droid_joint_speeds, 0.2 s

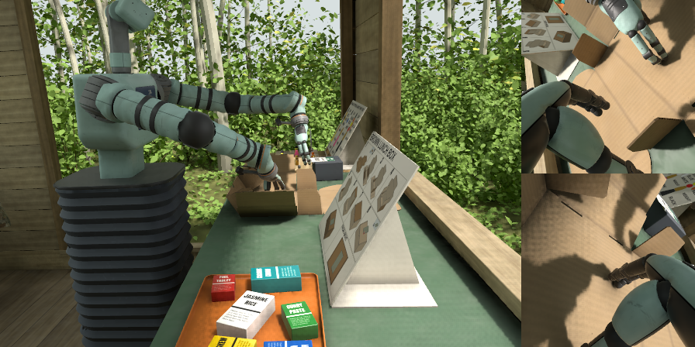R joints 70 38 -87 86 83 -33 10, 484 -16 13, 2 3 -100, 43 90 3, 81, tips 13 -9 102, 18 89 104, 4 90 105. L joints 70 37 -55 65 109 -78 -35, 595 122 126, 20 17 -96, -7 98 16, 78, tips 13 5 105, 18 -85 105, 4 -87 105. Torso joints 311. Base. Camera 556 -1359 434, -8 97 -24, 100 7 -6

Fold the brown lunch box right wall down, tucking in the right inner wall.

[0.00, 0.00, 0.00, 0.00, 0.00, 0.00, 0.00, 0.12, 0.000, 0.000, 0.000, 0.000, 0.000, 0.000, 0.000, 0.000, 0.000, -0.03, -0.08, 0.01, -0.16, -0.03, 0.04, -0.13, 0.31, 0.000, -0.020, 0.002, 0.000, 0.036, 0.000, 0.000, 0.034, 0.000, 0.000, 0.000, 0.000, 0.00]
